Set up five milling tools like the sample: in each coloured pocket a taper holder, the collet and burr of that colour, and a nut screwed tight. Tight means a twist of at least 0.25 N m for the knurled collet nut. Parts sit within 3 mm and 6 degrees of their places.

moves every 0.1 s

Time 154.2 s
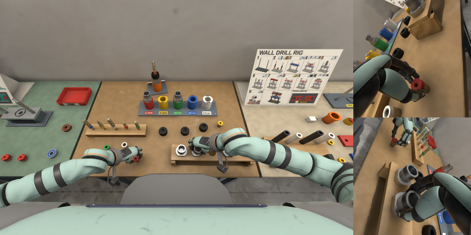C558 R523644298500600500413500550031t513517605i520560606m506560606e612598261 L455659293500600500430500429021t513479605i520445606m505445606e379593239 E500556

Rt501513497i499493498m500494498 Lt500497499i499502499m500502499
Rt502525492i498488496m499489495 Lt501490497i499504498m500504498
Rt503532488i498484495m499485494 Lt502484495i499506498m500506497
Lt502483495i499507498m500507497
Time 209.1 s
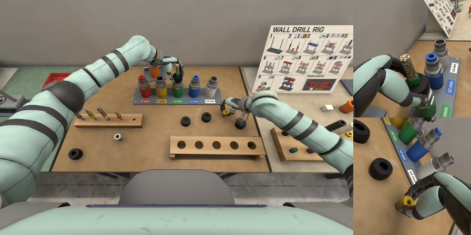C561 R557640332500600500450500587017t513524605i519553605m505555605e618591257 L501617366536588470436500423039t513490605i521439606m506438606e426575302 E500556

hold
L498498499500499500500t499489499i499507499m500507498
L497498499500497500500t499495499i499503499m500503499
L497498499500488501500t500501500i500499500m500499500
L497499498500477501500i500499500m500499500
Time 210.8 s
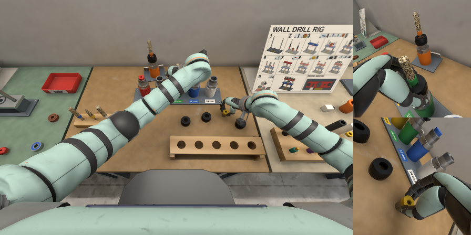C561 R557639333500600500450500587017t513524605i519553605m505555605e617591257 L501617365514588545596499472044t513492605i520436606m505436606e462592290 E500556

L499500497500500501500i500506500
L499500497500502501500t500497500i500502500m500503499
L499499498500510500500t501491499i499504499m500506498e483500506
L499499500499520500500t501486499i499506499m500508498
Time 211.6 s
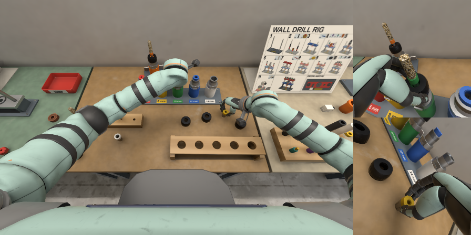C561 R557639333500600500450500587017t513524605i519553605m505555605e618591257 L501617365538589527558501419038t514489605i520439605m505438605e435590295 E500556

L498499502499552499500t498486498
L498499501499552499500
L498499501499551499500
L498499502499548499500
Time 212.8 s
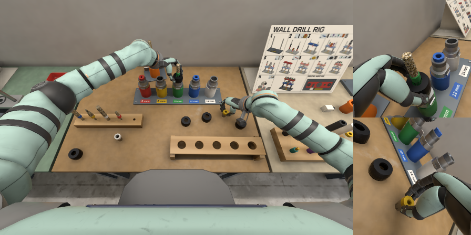C561 R557639332500600500450500587017t512524605i519553605m505555605e618591257 L501617365541589480458499409042t515490605i521435605m506435606e420574301 E500556

L500499494500457499500t499506500i500492500m500492500e498522489
L500498496501451500500t499503500i499491500m500494500
L501497496501448500500
L502497497501447500500t499499500i499499500
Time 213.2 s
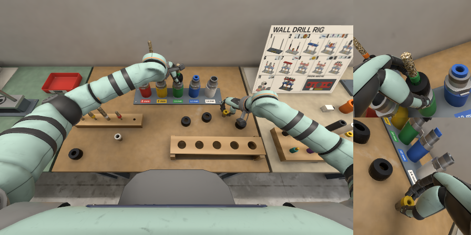C561 R557639333500600500450500587017t512524605i519553605m505555605e618591257 L501617365545588512528499404054t514494605i520427606m506429606e424584297 E500556

L502498497501447501500t499496500i500504500m500505500
L502498497500447501500t499495500
L502499496500451501500i500504500m500505500
L502500496500461502500t500501500i500505500m500506500
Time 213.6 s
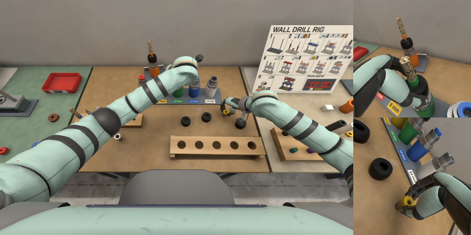C561 R557639333500600500450500587017t512524605i519553605m505555605e618591257 L501617365528588539583499444047t513491605i520430606m506433606e451593293 E500556

L502500496500473502500t500501500m500506500e549497488
L500500496i500505500m500506500e527499492
Li500505500m499500499e507499498
L499500497499501500500i500506500
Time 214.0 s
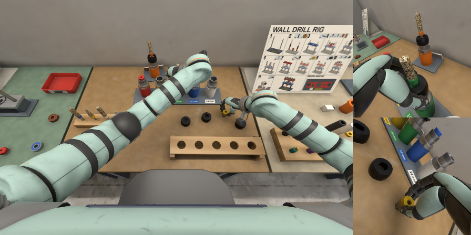C561 R557639333500600500450500587017t512524605i519553605m505555605e617591257 L501617365513588546596500473043t512492605i520436606m506436606e463593290 E500556

L499500498499505500500i500506500e491499504
L499500499500514500500t500499500i500501500m500501500
L498499500500526500500t501494499i500503499m500504499e460502509
L497499501499539500500t501488499i499506499m500506499
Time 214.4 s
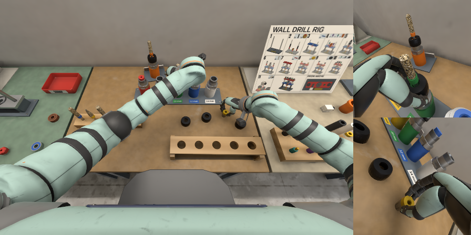C561 R557640333500600500450500587017t512524605i519553605m505555605e617591257 L501617365522588542588500452042t513491605i520437606m505436605e452594292 E500556

L496499501499548500500t501486498i499508498m500507498e432487514
Rt502516495i500494499 L496499501499551500500t500488499e434479512
L497499501499552500500t499486498i499509498m500508498e444474508
L498499502499553499500t497487499
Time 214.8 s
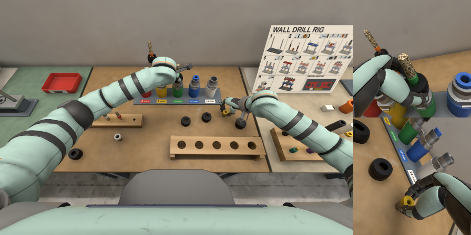C561 R557640333500600500450500587017t513524605i520553605m506555605e618591257 L501618365543589515532500405038t515488604i520438605m505437605e426586297 E500556

L498499502499552499500
L497498502499549499500
L497498503500545499500
L498498503500537498500
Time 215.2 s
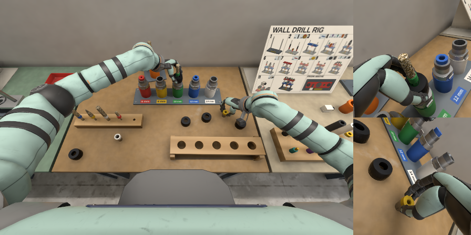C561 R557640333500600500450500587017t513524605i521553606m506555605e618591257 L501618365541589480459499409038t515488605i520438605m505437605e420575301 E500556

L498497502500528498500t496488498
L498498501500516499500
hold
Lt495486498m500507499
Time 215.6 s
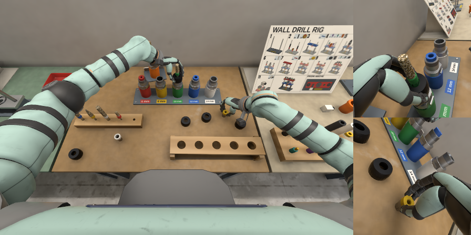C561 R557640333500600500450500587017t513524605i521553606m506555605e617591257 L501618366536588470436500423038t515489605i520439605m505438605e426575303 E500556

hold
L499498499
hold
hold
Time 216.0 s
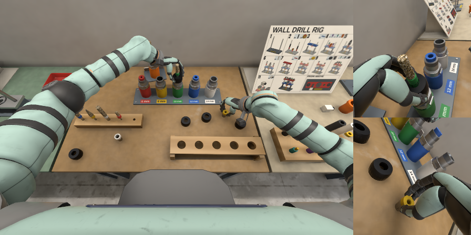C561 R557640333500600500450500587017t513524605i521553606m506555605e618591258 L501618365536588470436500423038t513489605i520439605m505437605e426575303 E500556

hold
L497499500t497489498i499507499
L496499500500497500500t499495500i500503500m500503500
L496499500500487500500t500501500i500499500m500499500
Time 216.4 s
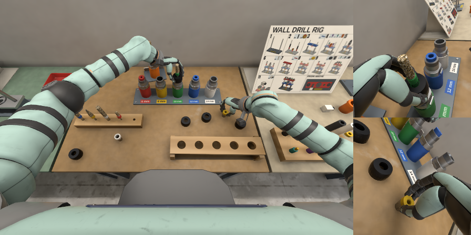C561 R557640333500600500450500587017t513524605i521553606m506555605e617591257 L501618365536588470438500422038t513489605i520439606m505437606e425575303 E500556

L496499499500477500500t500501500m500499500
L496500497500467500500t500502500i499498500m500498500e481501494
L497499495500459500500t500502500i499499500m500498500e490514490
L499498495500454500500t500504500i500496500m500495500e504524490
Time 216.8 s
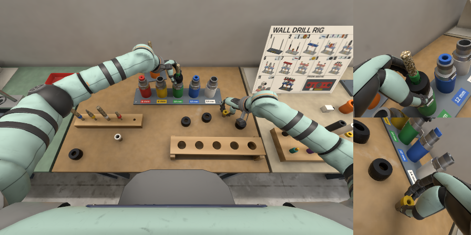C561 R557640333500600500450500587017t513524605i521553606m506555605e618591257 L501618365545589490480499402044t513491605i520435606m505435606e419577299 E500556

L501497496501449500500i500492499m500492499
Ri498493498 L501497496502447500500i500492499m500494499
L501497497502447500500t500499500i500501500m500502500
L502498497501447501500t500496499i500505500
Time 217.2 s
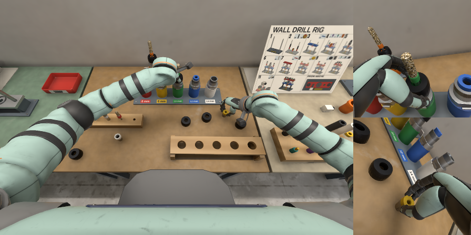C561 R557639333500600500450500587017t513524605i520553606m505555605e618591257 L501618365540588525554499416053t513494605i520428605m505429605e432589296 E500556

L503498497500447501500
L503498497500455501500t500496500i500505500m500505500
L502498497501466502500t499500500i500505500m500505500e558498488
L500499496501480502500i500505500m500505500
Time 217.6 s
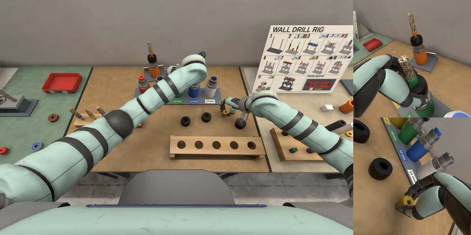C561 R557640333500600500450500587017t513524605i520553606m505555605e617591257 L501617365516588544595499467043t513490604i520436605m505435606e459592291 E500556

Lt500501500i500505500m500500499
L499499498500500501500t500497500i499501500m500502499
L499499498500503500500t501492500i499503500m500504499
L499499499500509500500t501486499i499505499m500506499e485500505
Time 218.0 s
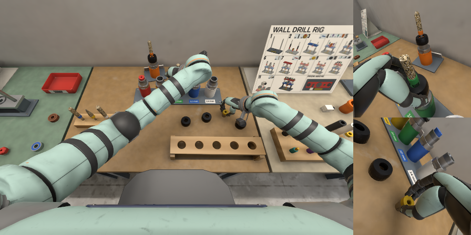C561 R557639333500600500450500587017t513524605i520553606m505555605e618591257 L501617365514588545596500471040t513490604i520438605m505436605e462593290 E500556

L498499500500519500500t501486499i499506499m500506499
L497499501499532500500t500486498i499508498m500508498
L496499501499544500500i499508498e435492513
L496499501500550500500m500508498e430482513
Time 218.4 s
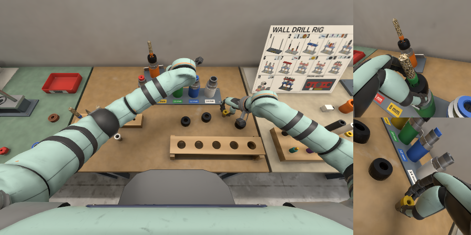C561 R557640333500600500450500587017t513524605i520553606m505555605e617591258 L501617365532588534573501431038t514488605i520438605m505437605e442592295 E500556

L496499502499552499500t499486498e438476510
L497500502499553499500e450473508
L498500502499552499500
L498499502499550499500
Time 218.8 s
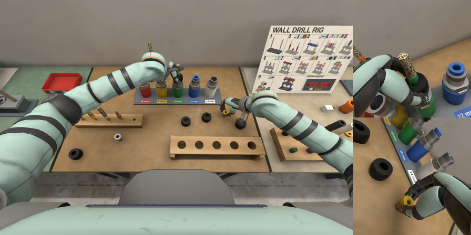C561 R557640333500600500450500587017t513524605i520553606m505555605e618591258 L501618365546589500502499400038t515488605i520438605m506437605e421581298 E500556

L498499503500548499500
L498498503501542499500t497487498i499509499
L498498503501533499500
L498498502500521499500t498493499i500504499m500504499
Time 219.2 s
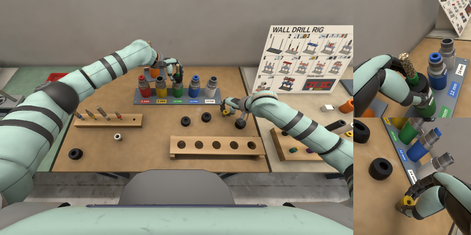C561 R557640333500600500450500587017t513524605i520553606m505555605e617591258 L501618366538589473443500418038t515488605i520438605m506437605e423575302 E500556

L498498501t500499500i500499500m500499500
L497498500500495499500t500501500
L496498499500483500500i499498500m500498500
L496498498500472501500t499501500i500498500m500497500
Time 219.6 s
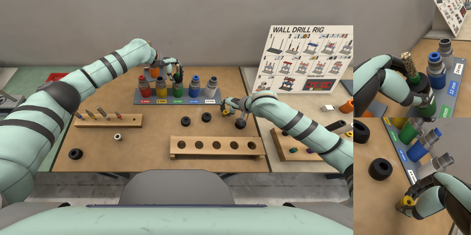C561 R557640333500600500450500587017t513524605i520553606m505555605e618591257 L501618366539588475447500415042t515490605i521436605m506436605e422574302 E500556

L498499495500463500500t499502500i500497500m500497500e485509491
L500499494500457499500t499505500i500493500m500494500e498523488
L501498495500451500500t499503500e513527491
L501498496501448500500t498502500e529527494
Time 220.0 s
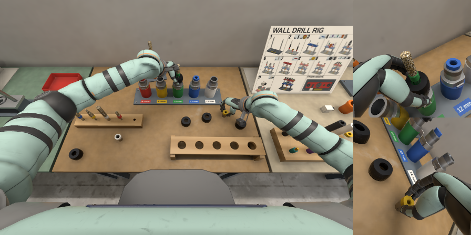C561 R557640333500600500450500587017t513524605i520553606m505555605e618591257 L501618365546589502508499400051t514493605i520430605m506430605e421581298 E500556

L501498497501447500500
L502497497501447501500t499496500i500505500m500504500
L502498497501447501500t500495500
L503499496500451501500i500505500m500505500
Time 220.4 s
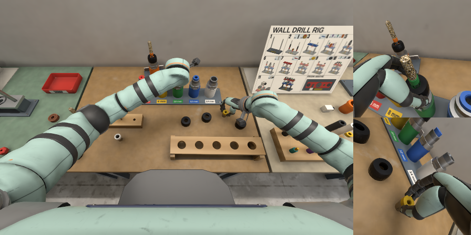C561 R557640333500600500450500587017t513524605i520553606m505555605e618591257 L501617365531588536577499436048t513492605i520432605m506432605e443592295 E500556

L503500496500461502500t500501500i500505500m500505500
L501500496500473502500t500502500i500505500m500505500e549498488
Li500505500m500505500e527500491
L499501496499498501500i500505500m500499500
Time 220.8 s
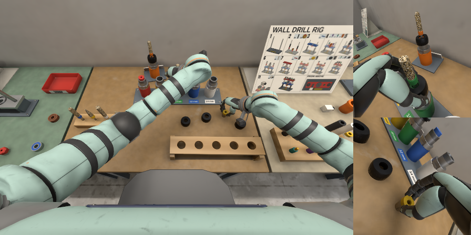C561 R557640333500600500450500587017t513524605i520553606m505555605e617591257 L500617365513588546596500473043t513492605i520437605m506436605e463593290 E500556

L499501497499501501500i499500500m499500500e498498502
L500500498499505500500t500495500i499502500m499502500e490498506
L499499499500514500500t500490499i499504499m499505499
L498499500500525500500t501485498i499507498m500508498e460502508
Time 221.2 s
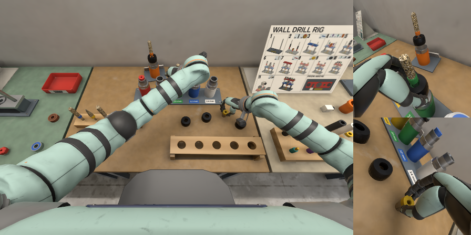C561 R557639333500600500450500587017t513524605i520553606m505555605e618591257 L501617365517588544593500463040t513489605i520437606m505436605e458593291 E500556

L497499501499538500500
L496499501499548500500t500487498i499509499m500509498
L496499501500552499500e433480511
L497499502499552499500e443473510
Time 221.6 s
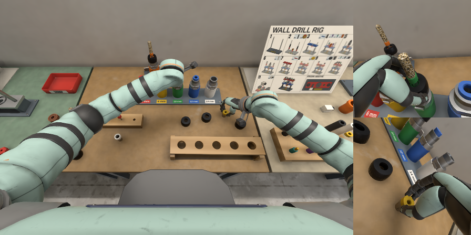C561 R557640333500600500450500587017t513524605i520553606m505555605e618591257 L501618365540588524550501413038t515488604i520439605m505437605e431589296 E500556

L497499502499552500500t498487498
L498499501499552499500
L498499502499550499500
L497498503500545499500
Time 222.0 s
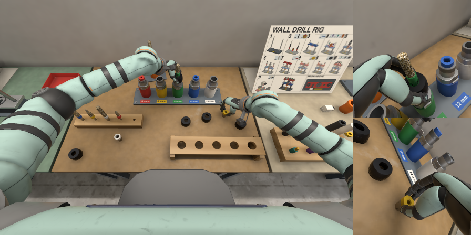C561 R557640333500600500450500587017t513524605i520553606m505555605e618591257 L501618365544589487474499404037t515487604i520438606m505437605e419576300 E500556

L498497503500537499500t497488498i499509498
L498497502500528498500
L498497501500516498500
hold
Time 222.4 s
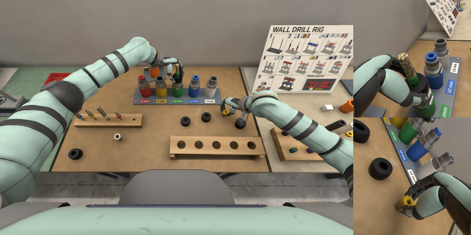C561 R557639333500600500450500587017t513524605i520553606m505555605e617591257 L501618365536588470436500423038t515488604i520439605m505438605e426575303 E500556

hold
L497498500t496487498
L499498499
hold
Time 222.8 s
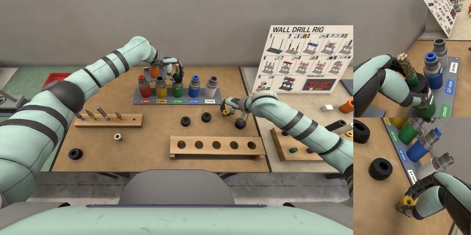C561 R557639333500600500450500587017t513524605i520553606m505555605e617591257 L501618365536588470436500423038t514488604i520439605m505438605e426575303 E500556

hold
hold
L499498499
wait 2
Rt500516495i499493497m500492497
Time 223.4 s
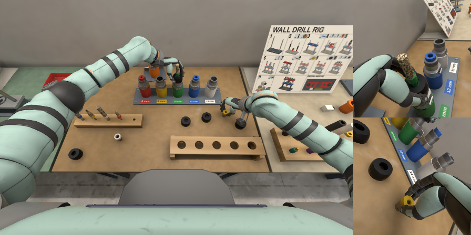C561 R557640333500600500450500587017t513524605i520553606m505555605e618591257 L502618365536588470436500423038t513488604i520439605m505438605e426575303 E500556

Li499507499
L498498500t498494499i500503499m500504499
L496498500500499500500t500501500i500499500m500500501
L496498500500491500500m500499500
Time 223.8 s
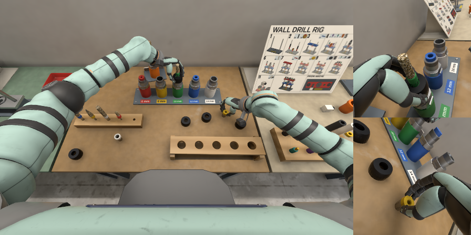C561 R557640333500600500450500587017t513524604i520553605m506555605e618591257 L501618365536588470436500423039t513489604i521438605m505437605e426575303 E500556

L496498500500481500500t500502500i500499500m500499500
L496499498500471501500t500502500i500499500m500498499
L497499495500462501500t500503500i500497500m500497500e486508492
L499498494500456500500t500505500i499490500m500493500e498523489
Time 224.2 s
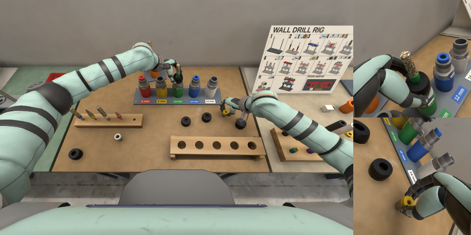C561 R557640332500600500450500587017t513524604i520553605m506555605e618591257 L501618365544589487474499404045t513492604i521435606m505434605e419575300 E500556

L500498495501451499500t500502500i499490499m500494500
L501498496501448499500i499493499
L501497497501447500500i500499500
L502498497501447501500t499494500i500505500m500505500
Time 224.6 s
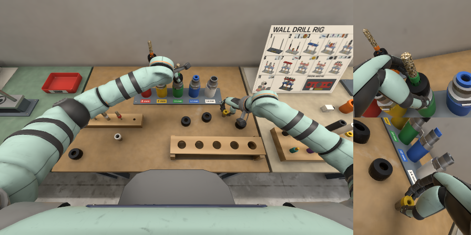C561 R557639333500600500450500587017t513524604i520553605m506555605e618591257 L501617365542588522548499412054t513494604i520426605m505429605e429587297 E500556

L503498497500447501500t499494500i500506500m500505500
L503499496500451501500t500494500i500505500m500505500e572507490
L502499496500462502500t501500500i500505500m500505500e562500488
L501500496500475502500t501501500i500505500m500505500e549500486
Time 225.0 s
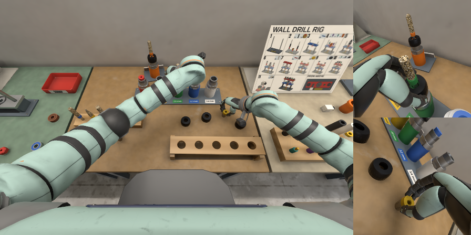C561 R557639333500600500450500587017t513524604i520553605m506555605e617591257 L501617365518588544593499464044t512490604i520432605m505434605e457592292 E500556

Li500505500m500505500
Li500505500m500499500
L499500498499502501500i500504500m500499499
L499499498499506500500i500502500e489499505
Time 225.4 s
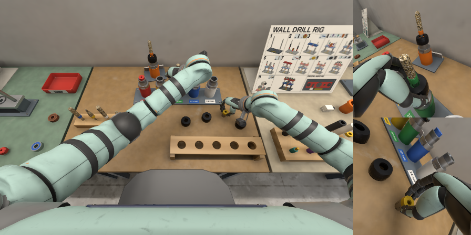C561 R557639333500600500450500587017t513524604i520553605m506555605e618591257 L501617365513588545596500472042t513491604i520437605m505435605e463593290 E500556

Rt502516495 L498499499500515500500t500494500m500504499
L497499500500527500500t500489499i499504499m500507499e458501509
L497499501500540500500t501485499i499506499m500508499
L496499501499548500500i499507499
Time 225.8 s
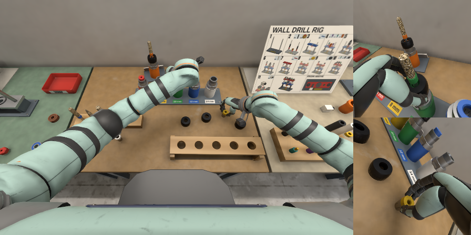C561 R557640333500600500450500587017t513524605i520553605m506555605e617591258 L501618365529588537578501437039t513489604i520438605m505437605e445593294 E500556

L496499501499551500500t500486498i500507499m500508498e435479512
L497499502499552499500e444473510
L498500502498553499500t498487498
L498499502499552499500
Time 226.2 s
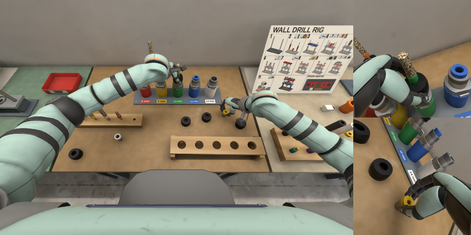C561 R557640333500600500450500587017t513524605i520553605m506555605e618591257 L501618365545589504510499400038t515488604i521437605m506436605e422582298 E500556

L498499503500549499500
L498498504500545499500
L499498503500536499500
L499497502500526498500t498491499i499506499m500506499
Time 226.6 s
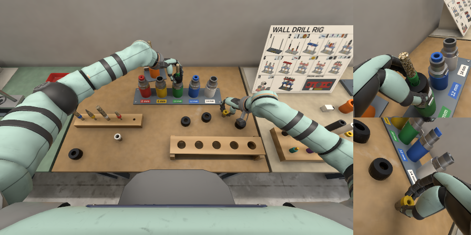C561 R557640333500600500450500587017t513524605i520553605m506555605e617591258 L501618365538589475446499416038t515488605i521438605m506437605e423575302 E500556

L498497501500514498500t499497500i500501500m500501500
L498498500500501499500t501500500i500499500m500499500
L497498499500487500500t500501500i500498500m500498500
L496498498500476501500t500501500i500498500m500498500
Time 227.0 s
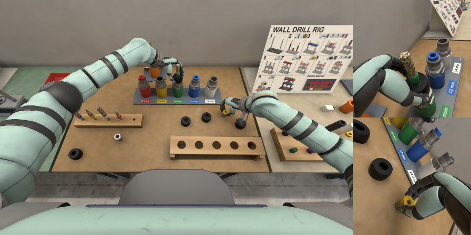C561 R557640333500600500450500587017t513524605i520553605m506555605e618591257 L501618365539588474444500417042t516490605i521436605m506436605e423575302 E500556

L498499496500466501500t499502500i500497500m500497500e482502494
L500499495500459500500t499505500i500493500m500494500e492516490
L500498495500453499500t498503500i499493500m500494500e506525490
L500497496501449500500i499495500
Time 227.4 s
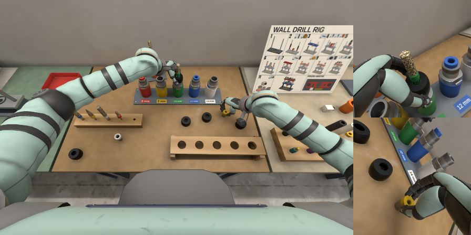C561 R557639332500600500450500587017t513524605i520553605m506555605e618591257 L501618365546589499500499400051t515493605i521430605m506430605e420580298 E500556

L501498497501448500500t498500500i499499500
L502498497501447500500t499498500i500502500m500502500
L502499496501447501500t499495500i500505500m500505500
L503498496500448501500
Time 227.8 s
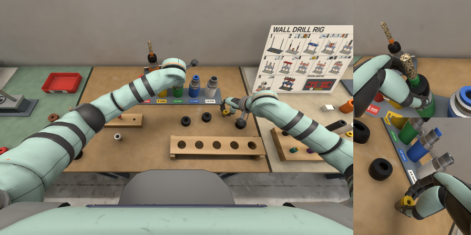C561 R557639333500600500450500587017t513524605i520553605m506555605e618591257 L501617365534588534572499430049t513492605i520430605m506430605e440591295 E500556

L503499496500456502500t500496500i500505500m500505500
L502499496500468502500t500501500i500505500m500505500e557497487
L500500496500482501500i500505500m500505500e535498490
L499502496499495501500i500505500m500502500e512499497
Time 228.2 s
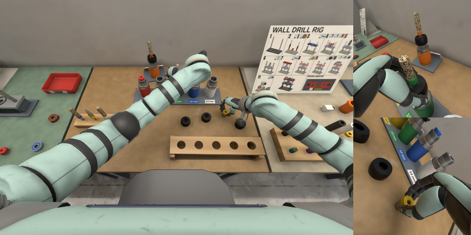C561 R557640333500600500450500587017t513524605i520553605m506555605e617591257 L501617365514588546596499473043t513491605i520436605m506435605e462593290 E500556

L499501497499501501500i500506500m499500500e501499501
L499499498499503501500t500496500i499502500m499502500e496498503
L499499499500510500500t501490499i499504499m500505499e483500506
L499499499500520500500t501485498i499506498m500507498
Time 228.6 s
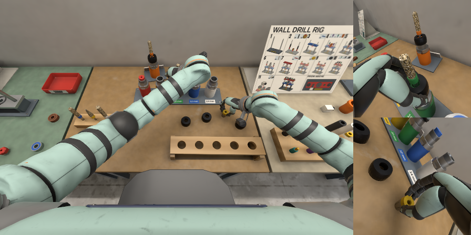C561 R557640333500600500450500587017t513524605i520553605m506555605e618591257 L501618365516588545594500466040t513490605i520438606m505436605e459593291 E500556

L497499500500533500500t501489498m500506498e449500511
L496499501499545500500t499493499i499505499m500504499
L496499501499551500500t499492499m500505499
L497499502499552499500t498490499i499505499
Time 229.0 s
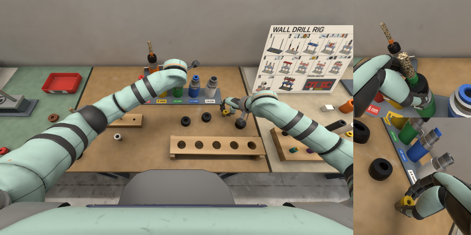C561 R557639333500600500450500587017t513524605i520553605m506555605e618591257 L501618365535589530564501423038t514488604i520438605m505437605e434590295 E500556

L497499502499552499500t498489499i500506499m500506499e451471508
L498499501499552499500
L498499502499551499500t497490499
L497498503499548499500i499507499
